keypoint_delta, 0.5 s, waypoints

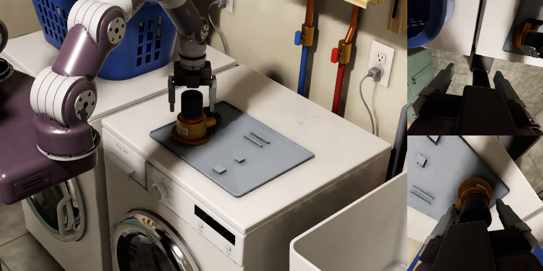R -13 932 1544, 0 100 0, -100 0 -5, 94. L -241 740 1665, 0 100 0, 65 0 -76, 94. Base. Camera 1031, 1 55 83, 100 -2 0

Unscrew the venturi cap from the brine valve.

R500500500425499497575499504 L500500500501500500501500500 B500499500
